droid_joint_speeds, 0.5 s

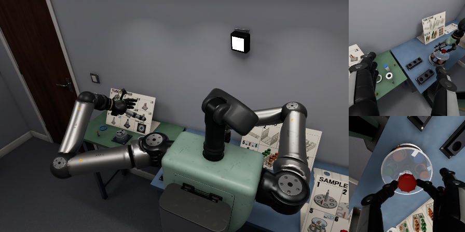R joints 105 2 -107 111 -70 7 156, 383 51 166, 1 0 -100, 74 67 1, 36, tips 0 -28 144, 23 77 145, 0 26 147, -23 78 145. L joints 97 132 -63 121 -66 47 157, 319 500 452, 70 -46 -54, -58 -81 -6, 126, tips 0 76 145, 23 -74 147, 0 -74 147, -23 -74 147. Torso joints 834. Base. Camera -459 -132 1092, 72 39 -57, 45 -89 -4

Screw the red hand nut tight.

[0.15, -0.04, -0.14, 0.03, 0.20, 0.08, -1.43, 0.66, 0.000, -0.008, 0.003, 0.000, 0.000, 0.000, 0.000, 0.008, 0.002, 0.000, 0.000, 0.000, 0.00, 0.00, 0.00, 0.00, 0.00, 0.00, 0.00, 0.00, 0.000, 0.000, 0.000, 0.000, 0.000, 0.000, 0.000, 0.000, 0.000, 0.000, 0.000, 0.000, 0.001, 0.000, 0.000, 0.000]
